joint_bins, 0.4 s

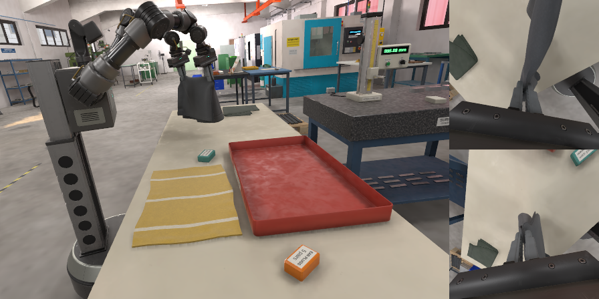R joints 131 14 -117 77 -71 35 38, 616 -146 316, 21 10 -97, -88 -43 -23, 7. L joints 144 -2 -123 93 -61 42 -65, 519 53 314, 20 10 -98, -88 -43 -22, 7. Torso joints 644. Base. Camera 251 -1460 444, 28 89 -35, 94 -32 -7

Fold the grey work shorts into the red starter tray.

135 136 139 163 127 103 200 10 129 137 115 130 145 109 78 11 128 128 128 128
